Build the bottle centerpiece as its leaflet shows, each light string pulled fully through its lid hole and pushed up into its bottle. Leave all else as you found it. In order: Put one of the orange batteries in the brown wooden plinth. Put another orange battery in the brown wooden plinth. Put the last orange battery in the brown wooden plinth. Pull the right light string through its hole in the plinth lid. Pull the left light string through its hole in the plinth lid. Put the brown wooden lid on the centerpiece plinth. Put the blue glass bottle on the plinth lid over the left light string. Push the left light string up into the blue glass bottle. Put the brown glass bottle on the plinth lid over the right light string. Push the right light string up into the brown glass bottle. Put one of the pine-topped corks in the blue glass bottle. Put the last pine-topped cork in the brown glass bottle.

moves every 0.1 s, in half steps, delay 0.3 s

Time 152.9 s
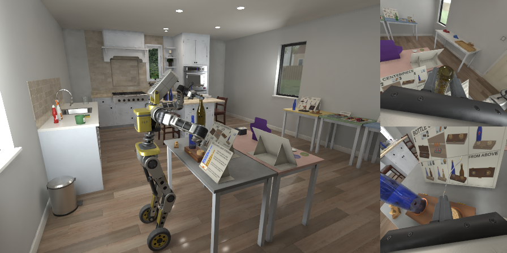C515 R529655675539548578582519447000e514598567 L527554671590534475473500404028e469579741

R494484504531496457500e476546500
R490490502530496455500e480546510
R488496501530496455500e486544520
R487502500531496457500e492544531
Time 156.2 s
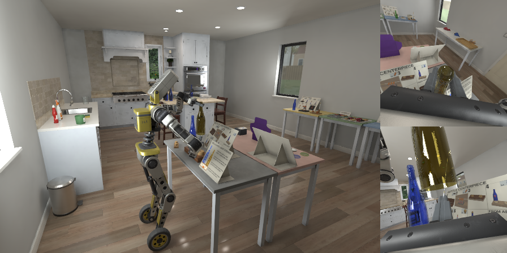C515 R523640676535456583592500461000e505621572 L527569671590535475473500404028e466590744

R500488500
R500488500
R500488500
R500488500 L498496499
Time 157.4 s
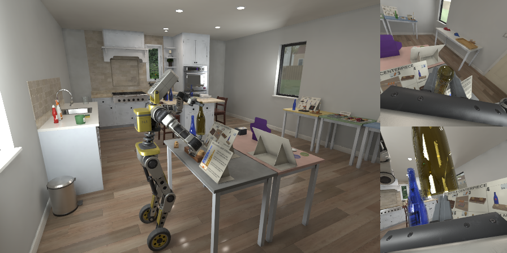C515 R523636676535456583592500461000e505619570 L527569671590535475473500404028e466590744

R500502500 L500502500498500499500
R500506500500500500540 L500504500
R497506501500500500540
R498502499500500500540
R500500500500500500525
hold
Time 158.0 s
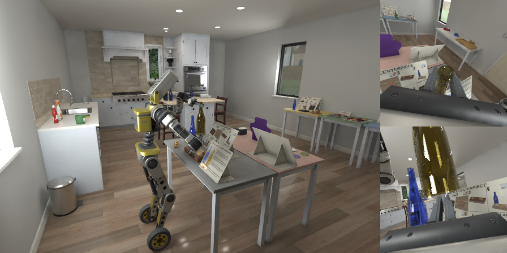C515 R523637676535456583592500461022e505620571 L527569671590534475473500404028e466591744

hold
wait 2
R498500495500500500508
R497500492500500500516
R497498492
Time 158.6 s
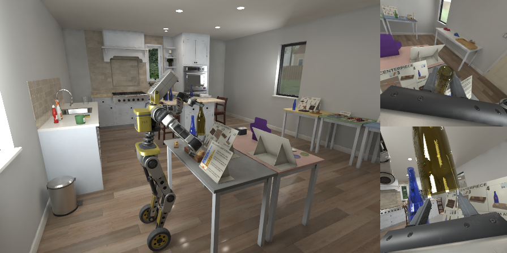C515 R523637676535456583592500461063e505620571 L527569671590534475473500404028e466590744

R497498492
hold
hold
hold
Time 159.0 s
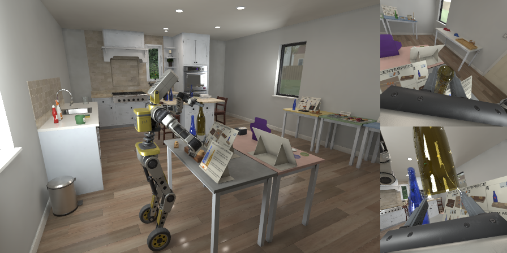C515 R523637675535457583592501461078e505620570 L527569671591534475473500404028e466591744

R497498501493500497500
R495500502486500498500 L497496501
R494502504476502500500 L497494501
R490502506470502499500 L498492499
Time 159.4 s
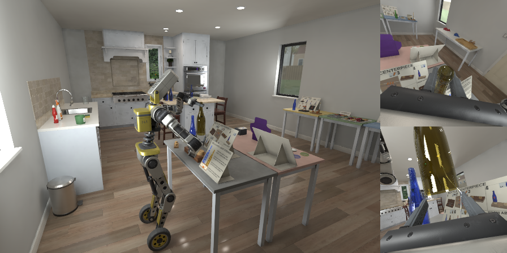C515 R522638674535458584592500461078e505619569 L527569671590534475473500404028e466591744

R488502506468500498500 L500492500
R489502504468500498500 L500492500
R489502504468502498500 L499494502501500498500
R489502504467502500500 L497494501
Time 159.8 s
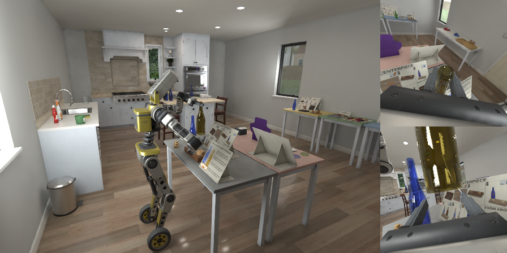C515 R520639675536477590592492461078e504614564 L527568671590534475473500404028e466590744

R489500504467500500500 L497494501
R488500501468500498500 L499492502
R488500501469502496500e517470501
R488502501469502496500 L500494500
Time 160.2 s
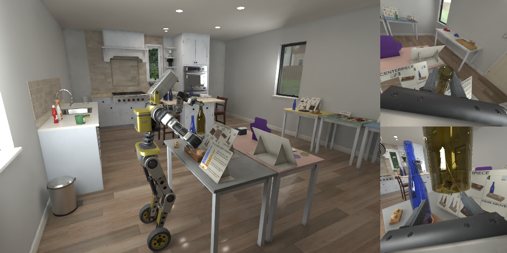C515 R518640676537501593592483464078e504610559 L527567672591534475473500404028e466589744

R490500502472500498500 L498494499
R493500501481500498500 L497494501
R496498500490500498500
hold
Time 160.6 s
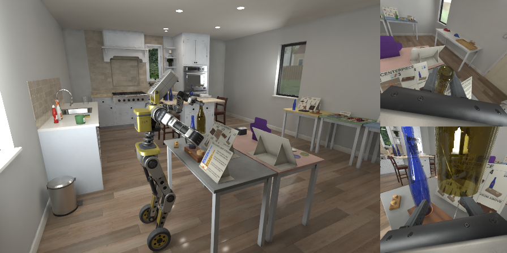C515 R516641676538522590591476468078e508603560 L527566672591534475473500404028e466588744

hold
hold
R500494500 L498494499
R500490500 L498490499
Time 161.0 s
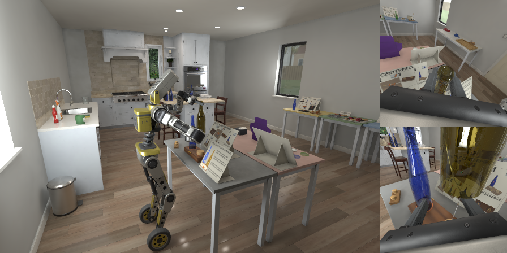C515 R515641676538526589592474469078e509602561 L527566672591534475473500404028e466588744

R500486500 L498488499
R501484498 L498488499
R500482500 L498488499
R498484499 L498490499
R498488499 L497492501
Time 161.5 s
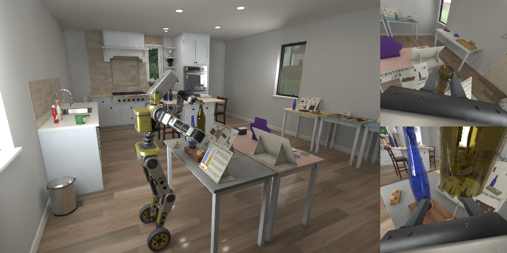C515 R516640677537527589592475469078e509601561 L527565672591534475473500404028e467587744

hold
hold
hold
hold
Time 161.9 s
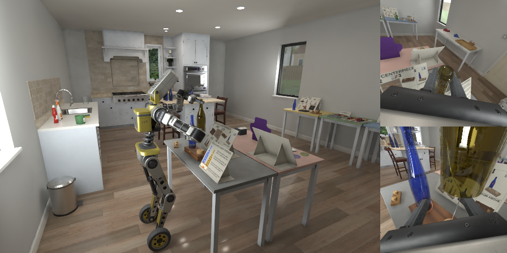C515 R516638676537527589592475469078e510600561 L527563672591534475473500404028e467586744

hold
L496498498
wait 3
L498500499
R500496500
R500500500 L497504501
R499502497 L497504501
R499502497 L498506499
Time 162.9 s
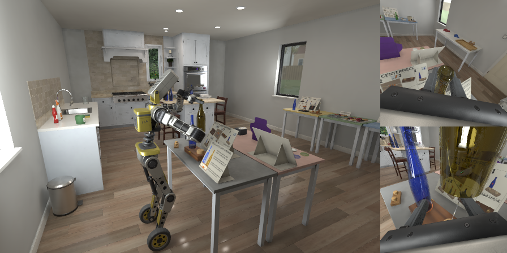C515 R516638677537527589592475469078e510600561 L527563672591534475473500404028e467586744

R501500498 L496506498
R500500500 L496506498
R498500499 L498504499
R498500499 L498502499
